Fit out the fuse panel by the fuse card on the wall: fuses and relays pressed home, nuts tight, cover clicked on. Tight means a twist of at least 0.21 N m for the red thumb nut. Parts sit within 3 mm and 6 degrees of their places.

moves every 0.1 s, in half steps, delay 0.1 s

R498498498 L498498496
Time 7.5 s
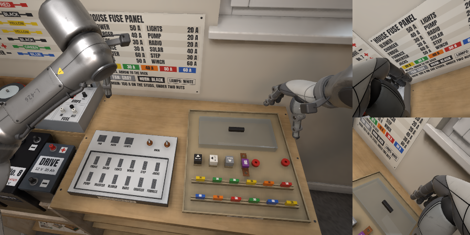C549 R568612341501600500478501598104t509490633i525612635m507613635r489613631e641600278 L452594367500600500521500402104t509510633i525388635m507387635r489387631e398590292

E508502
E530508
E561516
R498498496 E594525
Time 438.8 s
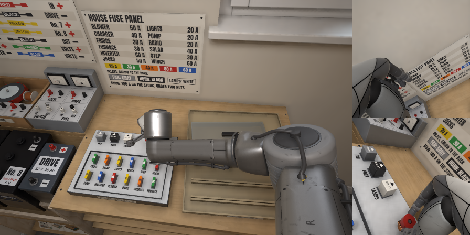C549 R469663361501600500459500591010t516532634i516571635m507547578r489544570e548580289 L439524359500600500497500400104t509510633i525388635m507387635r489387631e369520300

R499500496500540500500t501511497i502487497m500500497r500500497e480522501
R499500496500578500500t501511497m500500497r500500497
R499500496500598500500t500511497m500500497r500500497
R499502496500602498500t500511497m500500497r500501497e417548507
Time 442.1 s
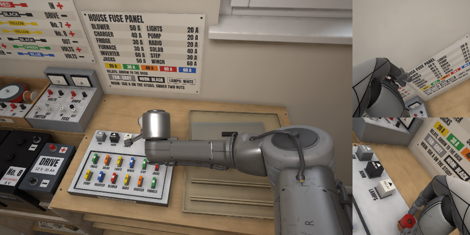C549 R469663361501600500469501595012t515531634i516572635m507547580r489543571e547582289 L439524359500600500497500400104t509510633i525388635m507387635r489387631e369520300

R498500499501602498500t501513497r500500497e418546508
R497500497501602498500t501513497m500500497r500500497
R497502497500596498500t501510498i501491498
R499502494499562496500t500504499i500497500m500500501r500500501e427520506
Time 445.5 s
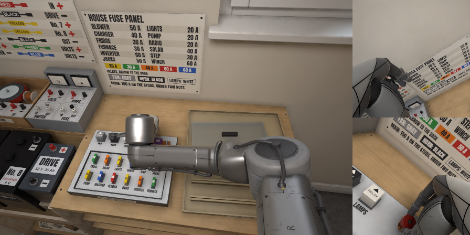C549 R469663362500600499514501599011t516532634i517570635m507547574r489543565e542587289 L439524359500600500497500400104t509510633i525388635m507387635r489387631e369520300

R501504496501596498500t501509498i501491498
R500504494501562496500t500503499i500497499m500500501r500500501
Rt500499500i501500500r500499502
Ri500501500
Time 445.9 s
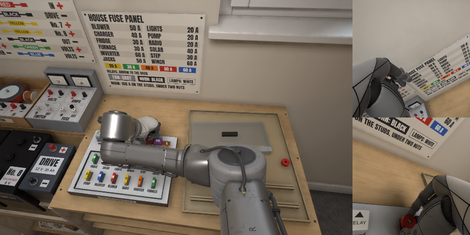C549 R469664362500600499563500577011t516532634i517572635m507547572r489544564e526594290 L439524359500600500497500400104t509510633i525388635m507387635r489387631e369520300

R503502495t500498500
hold
R500498498500494500500t500498500i500501500
R500496498500460500500e538484503
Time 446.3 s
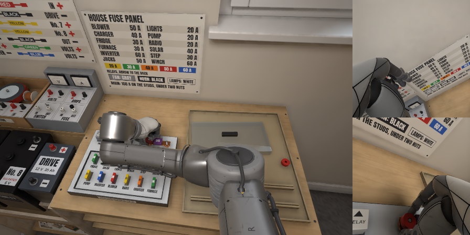C549 R469664362501600499563500578014t515530634i517573635m507547573r489543565e525595290 L439524359500600500497500400104t509510633i525388635m507387635r489387631e369520300

R500496498500422500500
R503494497500402500500t500499500m500500501e585462495
R503494497499398502500t500498500m500500504r500500503
R503494497499396502500i499500500m500500505r500500505e569450497
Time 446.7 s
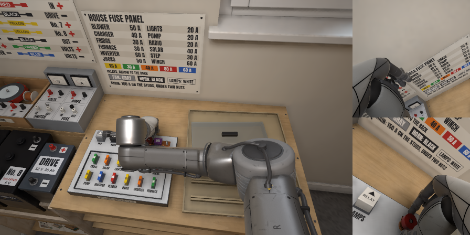C549 R469664361503600500512500599016t515529634i517574636m507547574r489543565e537590290 L439524359500600500497500400104t509510633i525388635m507387635r489387631e369520300

R501496498499404504500
R501494498501440504500
R501494498501478504500m499500501r500500501
Rm499500502r500500501
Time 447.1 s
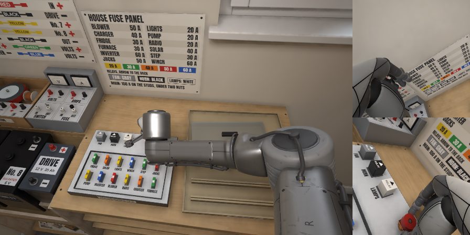C549 R469664361502600500459500591017t515527634i516574636m507547578r489543570e548581289 L439524359500600500497500400104t509510633i525388635m507387635r489387631e369520300

Rr500500501
R500498498r500500501
R500498500
R498498500t500500501i500498500
Rt501503501i500495500
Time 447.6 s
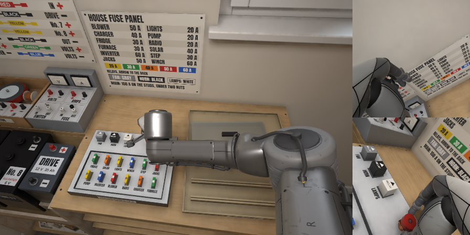C549 R469663361501600500459500591017t515527634i517574636m506547580r489543571e549581289 L439524359500600500497500400104t509510633i525388635m507387635r489387631e369520300

hold
Rt501505500i500494500
Rt501505500i500499500
Rt501505500
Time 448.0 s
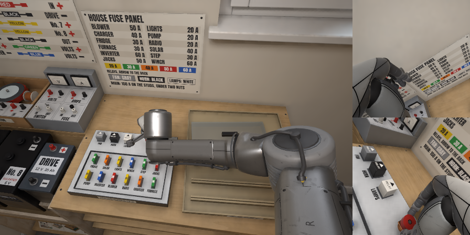C549 R469663361501600500459500591012t515531634i517571636m506547580r489543571e548581289 L439524359500600500497500400104t509510633i525388635m507387635r489387631e369520300

Rt500503499i500494498
Rt501509497i502486496m500500498r500501498
R500500498t501515495i502480494m500500496r500500497
Rt501517495i503480494r500500497
R499498496500506500500t501517495m500500497r500500497
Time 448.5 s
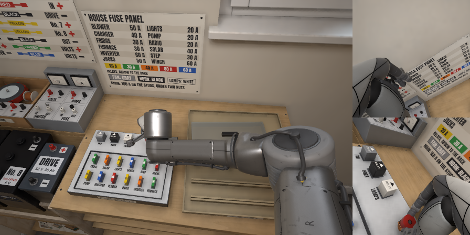C549 R469663361501600500459500591009t516532634i516569635m506547577r489544569e548581289 L439524359500600500497500400104t509510633i525388635m507387635r489387631e369520300

R499500496500540500500t501517495m500500497r500500497e477522500
R499500496500578500500t501517495i503482494m500500497r500500497
R499502496500598498500t501517495m500500497r500500497e435552504
R497502497500602498500t501516495m500500497r500501497
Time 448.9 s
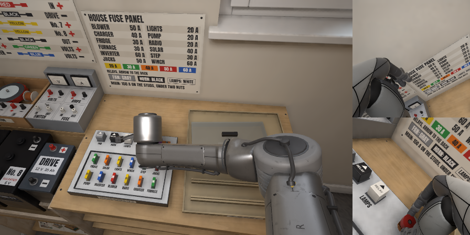C549 R469663362500600499495501600009t516533634i517569636m507547574r489544565e545585289 L439524359500600500497500400104t509510633i525388635m507387635r489387631e369519300

R497502497500602498500t501516495m500500497r500501497e405542509
R499504496500596498500t501513496i501486496
R499502494501562496500t500504499i500495499m500500501r500499501
R499502494t500500501i500501500m500500502r500499502
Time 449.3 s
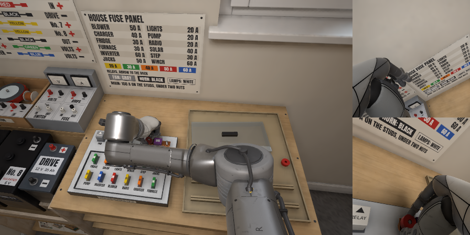C549 R469664362499600499560501580009t516533634i517569636m507547571r489545562e529594290 L439524359500600500497500400104t509510633i525388635m507387635r489387631e369520300

R501502496500504498500t500499500
R501502496t500499500i501500500
Rt500499500
Rt499497500i500502500
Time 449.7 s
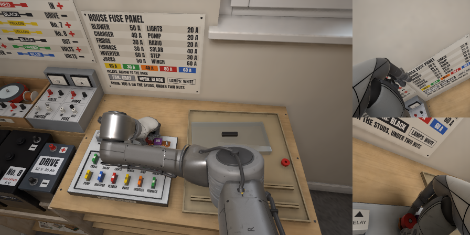C549 R469664362500600499563501577012t515531634i517572636m507547573r489544564e525595290 L439524359500600500497500400104t509510633i525388635m507387635r489387631e369520300

Rt499496500i500503500
Ri500503499
hold
R501498498500494500500i499500500m500500503r500500503
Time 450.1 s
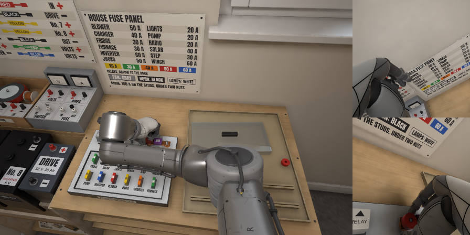C549 R469664362501600499563500577017t515527634i517575635m507547573r489544564e525595290 L439524359500600500497500400104t509510633i525388635m507387635r489387631e369520300

R502496500500460500500m500500505r500500505e537484501
R502496500500422500500m500500506r500500506
R503494497500402502500m500500502e585462495
R503496495500398502500m500500502
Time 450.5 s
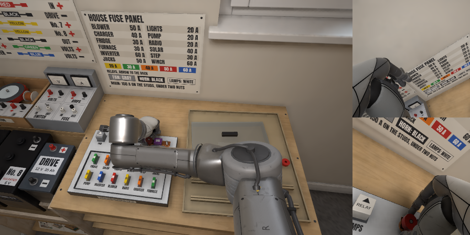C549 R469664362502600499531500595017t515527634i517575636m507547578r489543569e532592290 L439524359500600500497500400104t509510633i525388635m507387635r489387631e369520300

R501494496500398502500m500500502r500500501e567450497
R501496498499404502500r500500501
R500492500499438504500t500502500i499497500
Rt501505500i500494500
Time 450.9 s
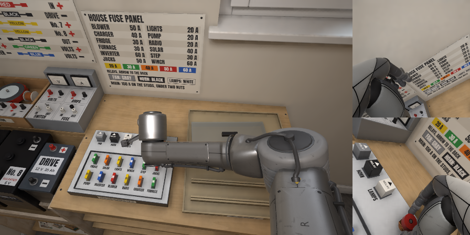C549 R469664361503600500463501593017t515527634i517575636m507547580r489543571e546582289 L439524359500600500497500400104t509510633i525388635m507387635r489387631e369520300

Ri500494500
R501498496t501505500i501493500
Rt500503499i500494498
Rt501509497i502488496m500500497r500500498
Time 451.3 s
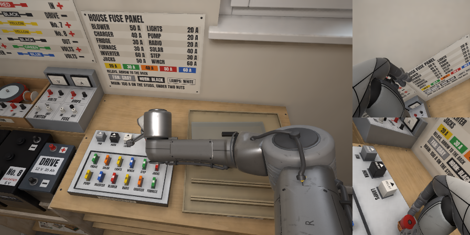C549 R469663361501600500459500591012t515531635i516571637m507547580r489544571e548580289 L439524359500600500497500400104t509510633i525388635m507387635r489387631e369520300

Rt501515495i503482493r500500497
Rt501516495i503481494m500500496r500500497
R499498496500506500500t501515496m500500497r500500497
R499498496500540500500t501515496m500500497r500500497
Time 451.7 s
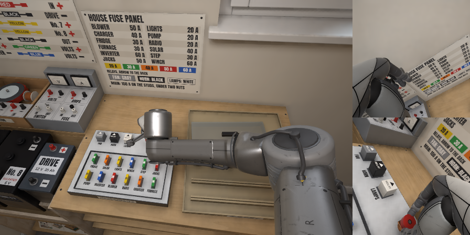C549 R469664361501600500459500591010t516532634i517570635m507547577r489544568e548580289 L439524359500600500497500400104t509510633i525388635m507387635r489387631e369520300

R499500496500578500500t501515496m500500497r500500497e457544501
R499500496500598498500t501515496m500500497r500500497
R497500497501602498500t501515496m500500497r500501497
R497502497501602498500t501515496m500500497r500501497e403544508
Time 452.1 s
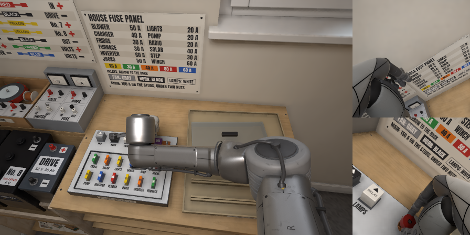C549 R469664362500600499513501599010t516532634i517570635m507547573r489544564e542588289 L439524359500600500497500400104t509510633i525388635m507387635r489387631e369520300

R499502496500596498500t501511497i502487496r500500498
R499502494499562496500t500504499i500496499m500500501r500499501
Rt500499500i500501500
hold
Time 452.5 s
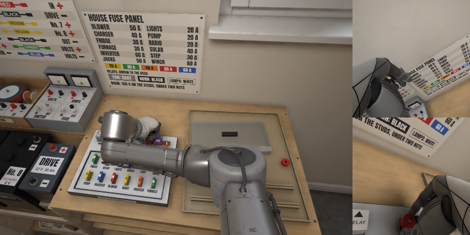C549 R469664362500600499563501578010t516532634i516571635m507547571r489544563e526595290 L439524359500600500497500400104t509510633i525388635m507387635r489387631e369520300

Rt500498500i501500500r500500501
hold
Rt500497500i500502500
hold
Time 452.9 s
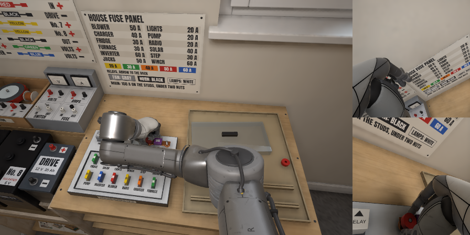C549 R469664362501600499563501577013t515530634i517573636m507547572r489544564e525595290 L439524359500600500497500400104t509510633i525388635m507387635r489387631e369520300

hold
hold
R501498498500494500500
R502496500500460502500t500499500m500500504r500500503
